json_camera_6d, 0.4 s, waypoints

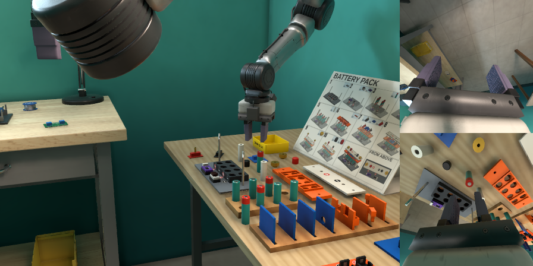R 162 9 1184, 2 96 27, 92 9 -38, 33. L -228 -143 702, 1 96 27, -23 26 -94, 94. Base. Camera 439, -1 -96 -26
{"right": {"position": [0.162, 0.009, 1.184], "rotation": [0.387, -0.252, 0.887, 0.922, 0.090, -0.377], "gripper": 0.033}, "left": {"position": [-0.228, -0.143, 0.702], "rotation": [0.974, 0.047, -0.223, -0.227, 0.262, -0.938], "gripper": 0.094}, "base": [0.000, 0.000, 0.000]}

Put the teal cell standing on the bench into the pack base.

{"right": {"position": [0.178, 0.026, 1.198], "rotation": [0.468, -0.242, 0.850, 0.883, 0.114, -0.454], "gripper": 0.033}, "left": {"position": [-0.228, -0.143, 0.701], "rotation": [0.974, 0.047, -0.223, -0.227, 0.261, -0.938], "gripper": 0.094}, "base": [0.000, 0.000, 0.000]}
